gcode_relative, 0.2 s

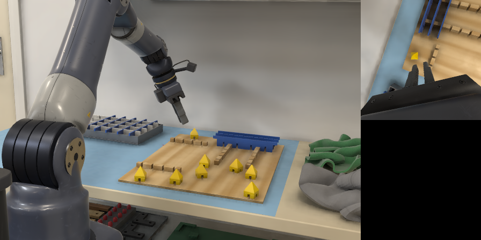R 655 -50 874, 24 -34 -91, -82 -57 0, 16. Base. Camera -534 -448 1171, 92 31 -23, 33 -94 2

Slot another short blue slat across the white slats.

G91 G1 X-2.7 Y-35.6 Z-0.1 A0.1 B0.2 C-6.2 S16.2
